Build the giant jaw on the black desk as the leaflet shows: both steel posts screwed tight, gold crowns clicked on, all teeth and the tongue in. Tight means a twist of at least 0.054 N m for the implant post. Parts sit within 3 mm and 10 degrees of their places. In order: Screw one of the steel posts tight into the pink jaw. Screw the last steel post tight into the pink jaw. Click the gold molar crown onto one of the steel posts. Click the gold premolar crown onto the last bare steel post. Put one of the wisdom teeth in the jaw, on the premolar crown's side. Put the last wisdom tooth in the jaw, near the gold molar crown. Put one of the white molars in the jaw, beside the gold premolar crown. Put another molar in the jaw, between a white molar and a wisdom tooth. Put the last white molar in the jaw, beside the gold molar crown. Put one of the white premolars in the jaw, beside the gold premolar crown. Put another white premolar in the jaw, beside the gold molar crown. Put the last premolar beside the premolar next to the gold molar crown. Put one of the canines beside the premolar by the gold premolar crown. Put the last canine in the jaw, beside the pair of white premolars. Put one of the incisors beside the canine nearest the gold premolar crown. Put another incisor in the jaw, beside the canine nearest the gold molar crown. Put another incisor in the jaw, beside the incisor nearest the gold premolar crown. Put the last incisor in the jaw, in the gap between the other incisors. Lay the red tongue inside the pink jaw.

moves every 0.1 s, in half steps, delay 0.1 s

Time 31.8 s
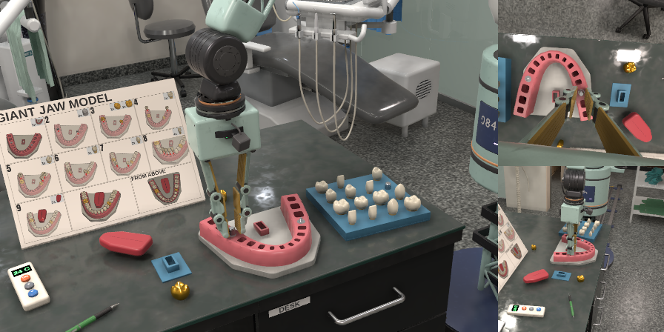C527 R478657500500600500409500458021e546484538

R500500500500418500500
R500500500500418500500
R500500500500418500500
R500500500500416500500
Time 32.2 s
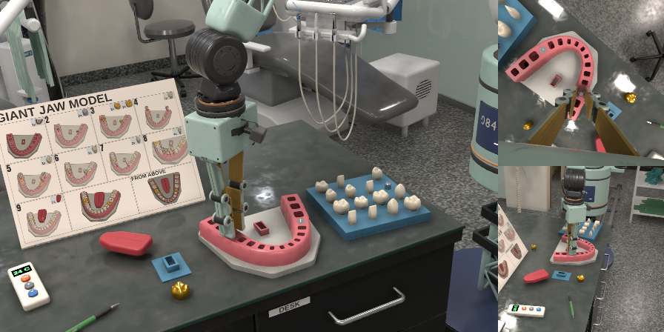C527 R478657500500600500449500414021e546484538

R500500500500422500500
R500500500500450500500
hold
hold
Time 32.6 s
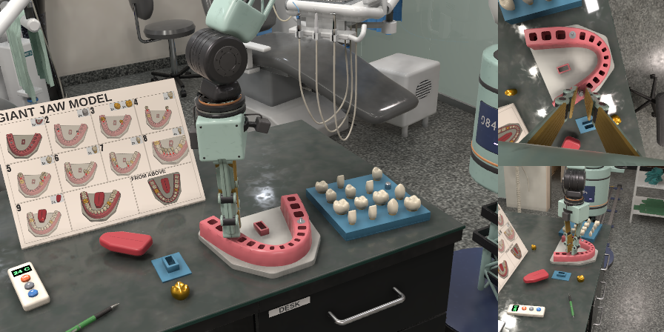C527 R478657500500600500498500400021e546484538

hold
R500500500500500500487
hold
hold
hold
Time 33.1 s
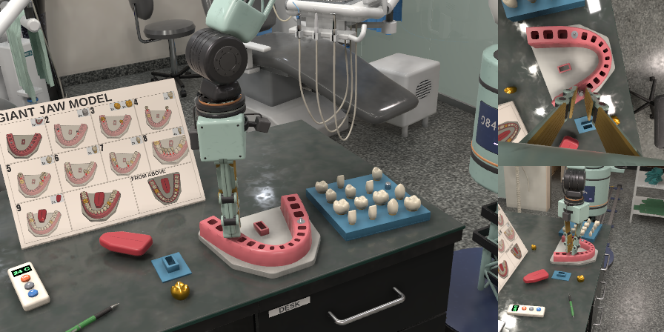C527 R478657500500600500499500400020e546484538

hold
hold
R500500500500518500500
R500500500500550500490
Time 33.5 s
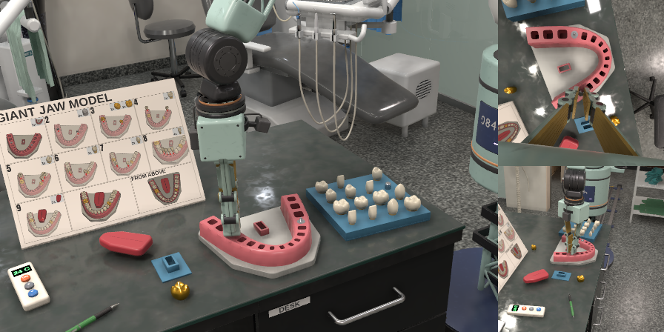C527 R478657500500600500499500400012e546484538

R500500500500576500500
R500500500500584500500
R500500500500582500500
R500500500500582500500
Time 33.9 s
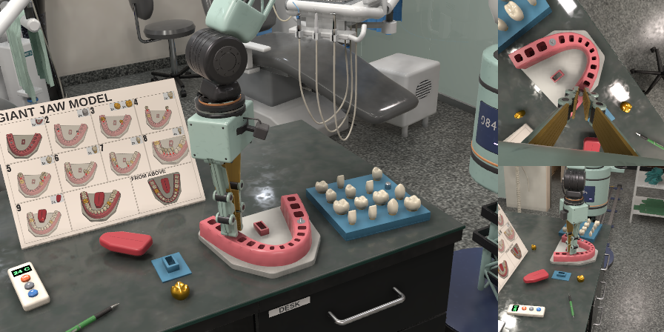C527 R478657500500600500454500411012e546484538

R499500502500584500500
R499500502500584500500
R501500502500582500500
R502500501500582500500
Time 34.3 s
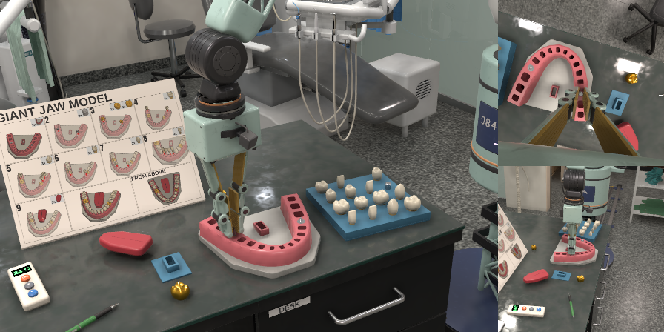C527 R478657500500600500412500453012e546484538

R502500501500584500500
R501500502500584500500
R501500502501582498500
R501500502501582498500
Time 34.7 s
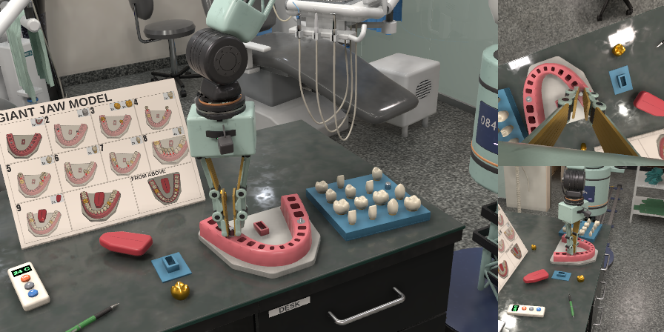C527 R478657500500600500401500511012e546484538

R501500502501584498500
R502500501502584501500
R502500501502584501500
R504500501500582500500
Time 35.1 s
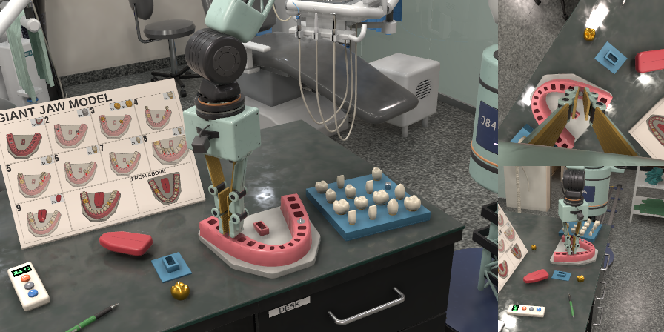C527 R478657500500600500424500565012e546484538

R501500502499582498500
R502500501501582498500
R502500501501584498500
R504500501500584500500
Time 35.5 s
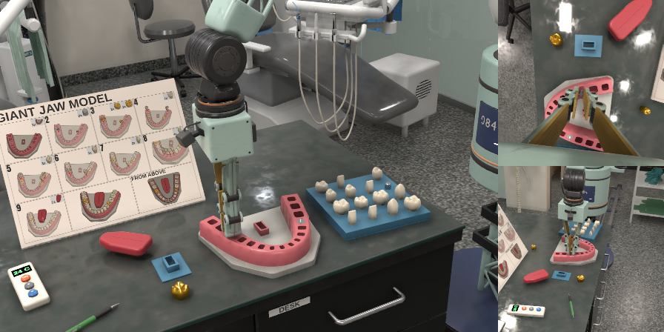C527 R478657500500600500474500597012e546484538

R504500501500582500500
R504500501500582500500
R502500501500584500500
R502500501501584498500
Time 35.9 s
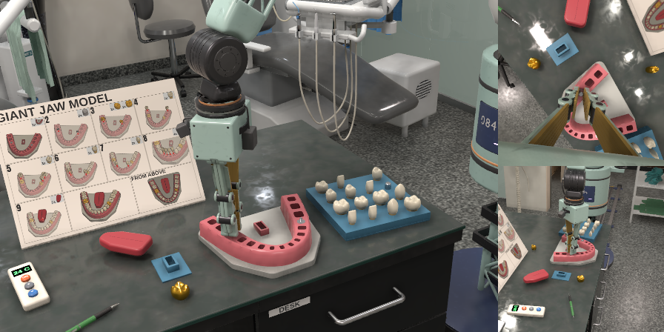C527 R478657500499600500534500594012e546484538

R502502499501582498500
R502502499500582500500
R502502499500582500500
R502502501498584499500
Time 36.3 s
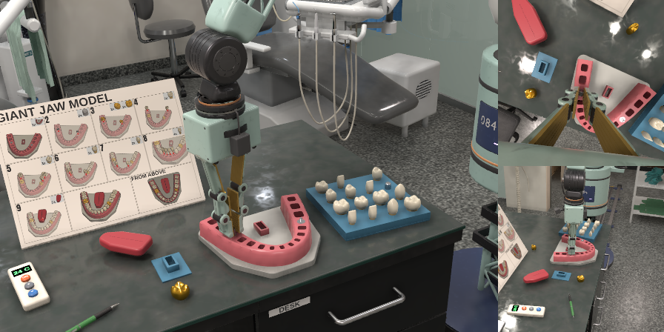C527 R478657500500600500581500558012e546484538

R502502501498584499500
R502502499500584500500
R502502499501582498500
R502502499500582500500
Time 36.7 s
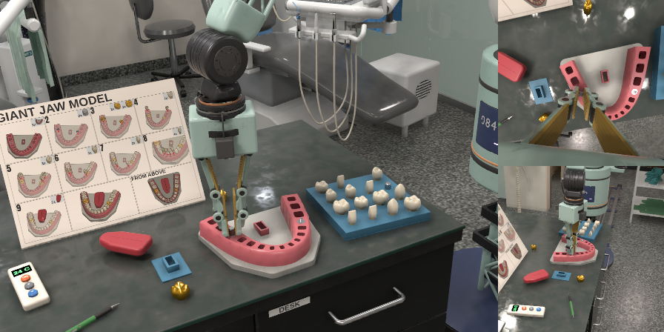C527 R478657500500600500600500501012e546484538

R502502499498582499500
R501502498500584500500
R500502500500576500500
R501502498500546500500
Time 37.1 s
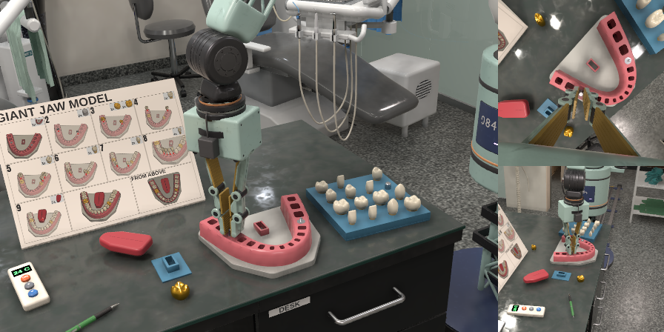C527 R478657500500600500583500444012e546484538

hold
hold
R500502500500500500514
R500502500498500499509
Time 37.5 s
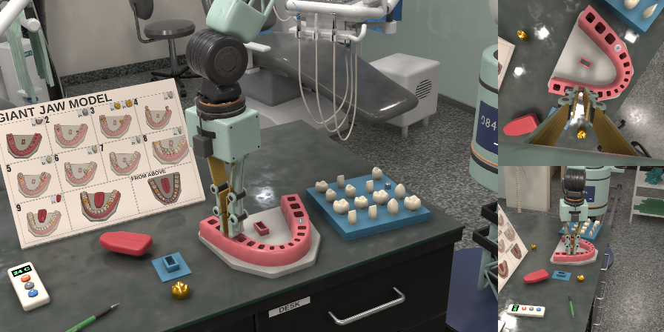C527 R478657500500600501570501428012e546484538

hold
R500500500
hold
R500498500500478500500
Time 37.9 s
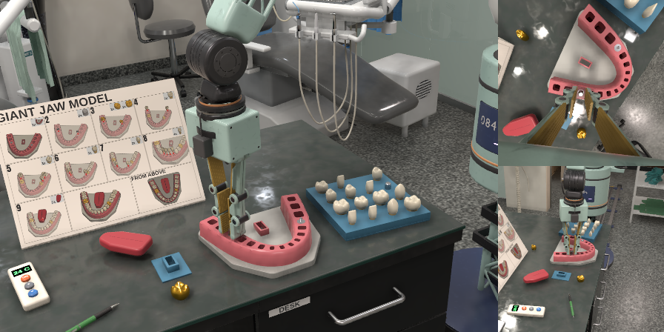C527 R478658500500600500570500428021e546484538

R500500500500446500500
R500500500500422500500
R500500500500416500500
R500500500500416500500
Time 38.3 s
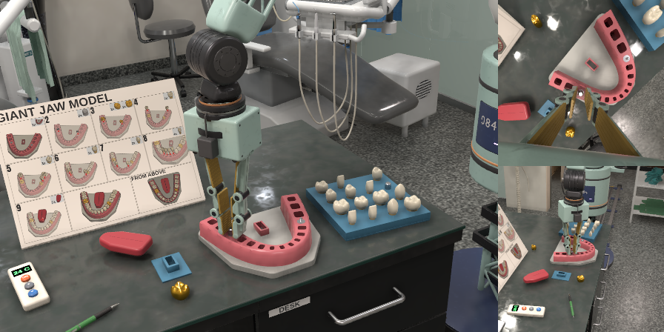C527 R478658500500600500589500454021e546484538

R500500500500418500500
R500500500500418500500
R500500500500416500500
R500500500500416500500
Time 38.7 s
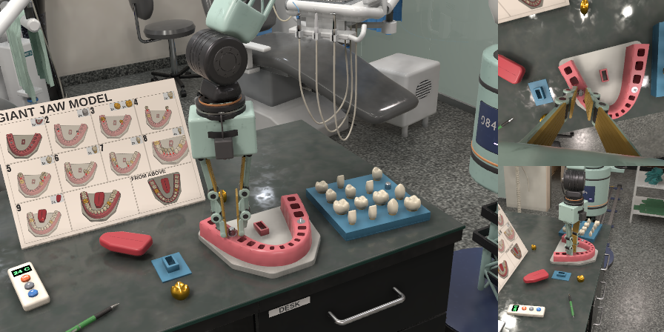C527 R478658500500600500599500513021e546484538

R500500500500416500500
R500500500500418500500
R500500500500418500500
R500500500500418500500
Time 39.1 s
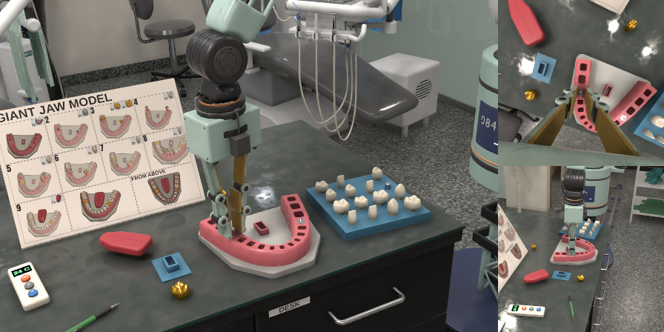C527 R478658500500600500574500567021e546484538

R500500500500416500500
R500500500500416500500
R500500500500418500500
R500500500500418500500
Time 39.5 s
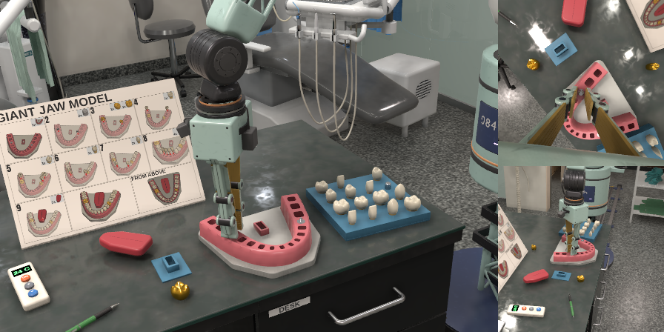C527 R478658500500600500523500597021e546484538

R500500500500416500500
R500500500500416500500
R500500500500418500500
R500500500500420500500
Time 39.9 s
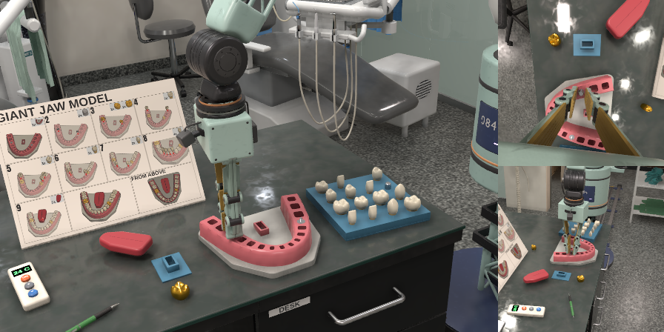C527 R478657500500600500463500593021e546484538

R500500500500444500500
R500500500500476500500
hold
hold
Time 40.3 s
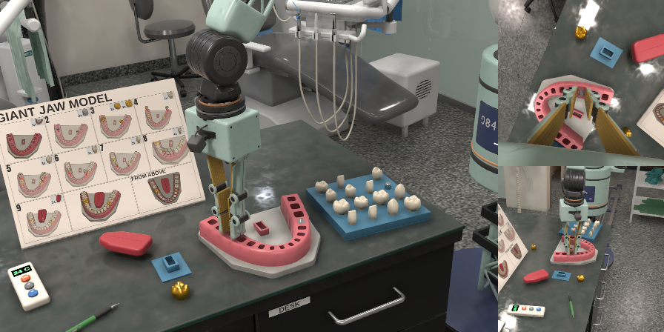C527 R478657500500600500430500571021e546484538

R500500500500500500487
hold
hold
hold
hold
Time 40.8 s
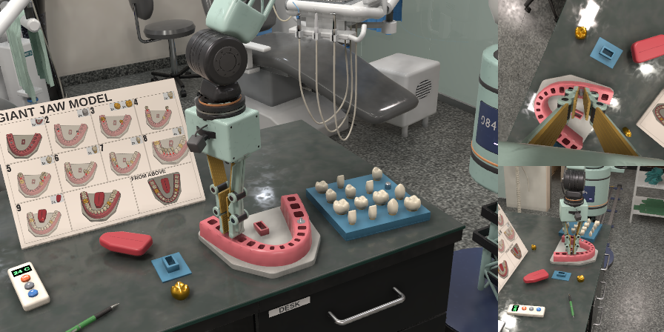C527 R478658500500600500430500571013e546484538

hold
R500500500500514500500
R500500500500546500490
R500500500500572500500
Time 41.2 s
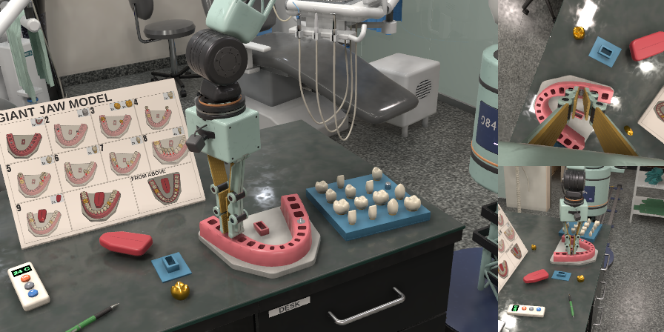C527 R478658500500600500435500576012e546484538

R500500500500584500500
R500500500500586500500
R500500500500584500500
R500500500500584500500
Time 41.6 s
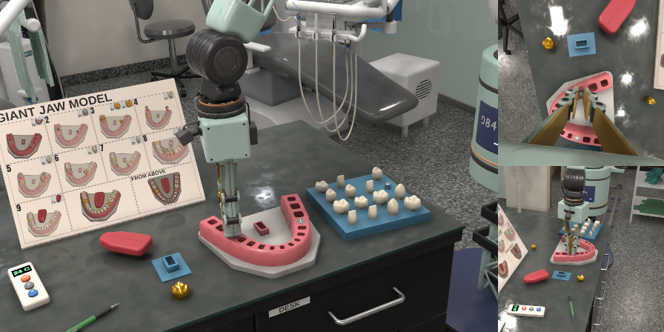C527 R478658500500600500490500599012e546484538

R500500500500586500500
R500500500500586500500
R500500500500586500500
R500500500500586500500
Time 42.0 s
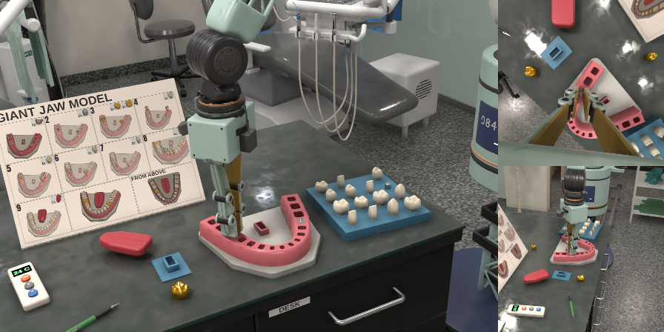C527 R478658500500600500549500587012e546484538

R499500502500586500500
R499500502500584500500
R501500502500584500500
R502500501500586500500
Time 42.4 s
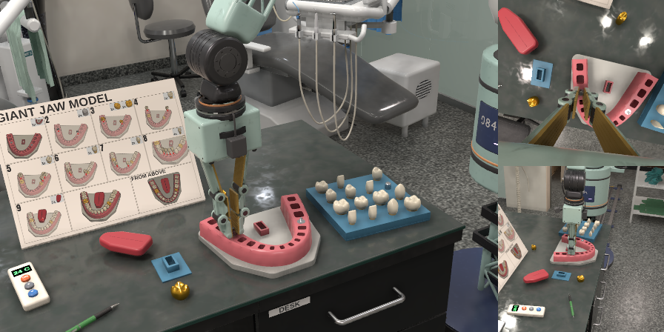C527 R478658500500600500590500543012e546484538

R502500501500588500500
R502500501501578498500
R502500501501546498500
hold
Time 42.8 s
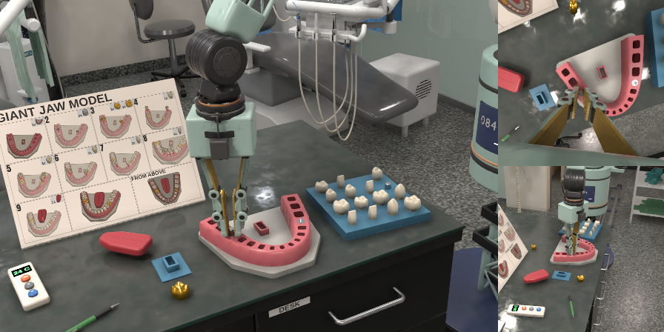C527 R478658500500600500599500487013e546484538

hold
R500500500500500500500
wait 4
R500500500500500500515
hold
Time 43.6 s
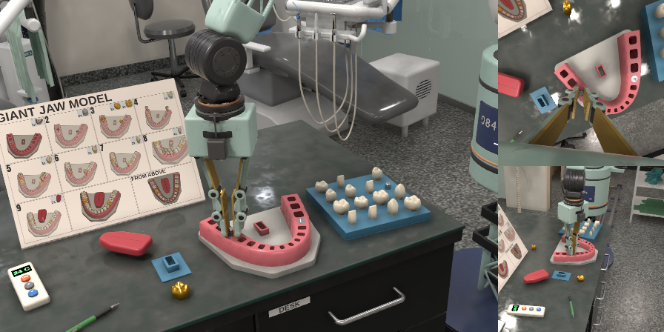C527 R478658500500600500599500485012e546485538

hold
hold
hold
hold
R500492500
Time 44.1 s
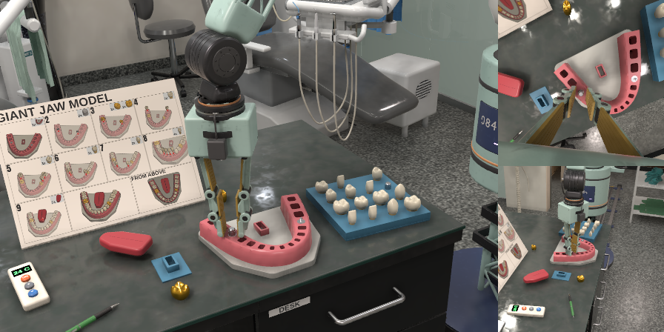C527 R478658500500600500599500485028e546485538

R502476501500498500500
R514468508500484500500
R538472521500458500500
R559484533500438500500
